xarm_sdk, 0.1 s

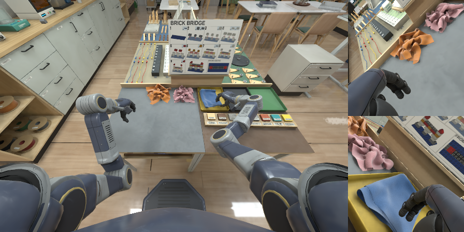R 653 -319 37, 28 15 -95, 83 46 32, 27, tips 15 26 124, 24 67 125, 7 68 125, -10 40 66, -22 39 59. L 470 237 143, 0 1 -100, -98 20 0, 55, tips 15 -12 124, 24 -82 125, 6 -82 125, -10 -40 66, -21 -40 59. Base. Head 0 54. Camera 106 0 644, 58 0 -81, 0 -100 0
right.set_servo_cartesian([653.3, -319.2, 36.9, 161.2, 0.0, 118.8])
right.set_gripper_position(236)
right.move_thumb(14.7, 25.8, 124.4)
right.move_index(23.8, 67.2, 125.5)
right.move_middle(6.6, 67.6, 124.8)
right.move_ring(-10.1, 40.2, 66.1)
right.move_little(-21.6, 39.3, 59.0)
left.set_servo_cartesian([470.1, 236.6, 143.0, 179.7, 0.4, -101.3])
left.set_gripper_position(487)
left.move_thumb(14.9, -11.8, 124.4)
left.move_index(23.8, -81.9, 125.5)
left.move_middle(6.1, -81.7, 125.0)
left.move_ring(-9.8, -40.4, 66.1)
left.move_little(-21.0, -39.5, 59.1)
base.move(0.0, 0.0, 0.0)
head.move(0.1, 54.4)

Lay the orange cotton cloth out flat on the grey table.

right.set_servo_cartesian([644.9, -325.6, 50.9, 162.4, -0.4, 118.8])
right.set_gripper_position(235)
right.move_thumb(14.7, 26.3, 124.4)
right.move_index(23.8, 67.1, 125.5)
right.move_little(-21.5, 39.3, 59.1)
left.set_servo_cartesian([470.2, 236.5, 143.0, 179.7, 0.4, -101.3])
left.set_gripper_position(488)
left.move_thumb(15.0, -11.9, 124.4)
left.move_middle(6.0, -81.9, 125.0)
left.move_ring(-9.9, -40.4, 65.4)
left.move_little(-20.8, -39.5, 59.2)
